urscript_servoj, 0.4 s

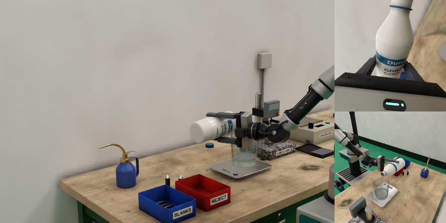R joints 61 54 50 123 135 51 -111, 654 -35 212, 94 34 -3, 0 -8 -100, 84. Torso joints 255. Camera -643 1166 689, 77 -59 -23, -61 -79 -2
servoj([1.0614, 0.9496, 0.8693, 2.1419, 2.3554, 0.8836, -1.9415])
rq_move(88)
set_torso([0.255])

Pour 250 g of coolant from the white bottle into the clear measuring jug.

servoj([1.0109, 0.8847, 0.8020, 2.1426, 2.3855, 0.8559, -2.0973])
rq_move(108)
